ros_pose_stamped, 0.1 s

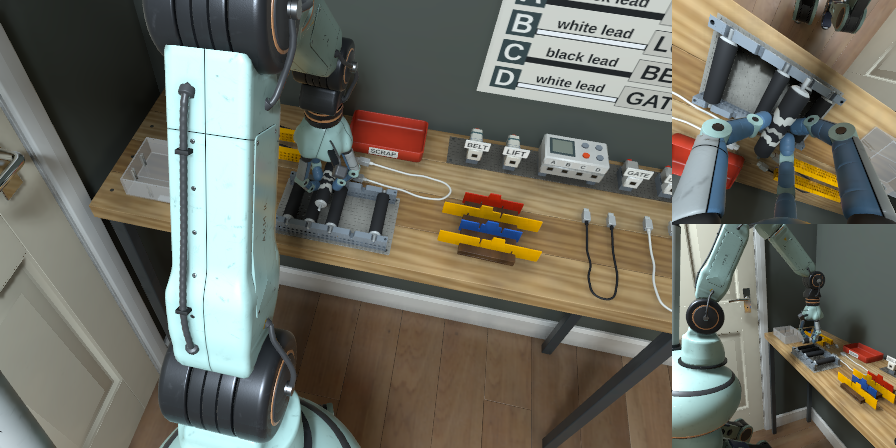R 364 -144 890, -1 0 -100, 34 94 0, 19, tips 0 -24 146, 11 10 142, -10 10 142. Base. Camera -276 -68 1612, 60 -10 -80, -12 -99 3
pose: {position: {x: 0.3643, y: -0.1441, z: 0.8901}, orientation: {x: -0.172, y: -0.985, z: 0.002, w: 0.002}}
gripper: {position: 0.0193}
thumb: {thumb_x: 0.0000, thumb_y: -0.0245, thumb_z: 0.1459}
index: {index_x: 0.0108, index_y: 0.0098, index_z: 0.1418}
middle: {middle_x: -0.0098, middle_y: 0.0100, middle_z: 0.1425}
base: {forward: 0.0000, left: 0.0000, turn_left: 0.000}

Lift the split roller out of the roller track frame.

pose: {position: {x: 0.3808, y: -0.0955, z: 0.8891}, orientation: {x: -0.172, y: -0.985, z: 0.000, w: 0.003}}
gripper: {position: 0.0048}
thumb: {thumb_x: 0.0000, thumb_y: -0.0128, thumb_z: 0.1411}
index: {index_x: 0.0067, index_y: 0.0043, index_z: 0.1391}
middle: {middle_x: -0.0044, middle_y: 0.0026, middle_z: 0.1385}
base: {forward: -0.0001, left: 0.0000, turn_left: 0.000}
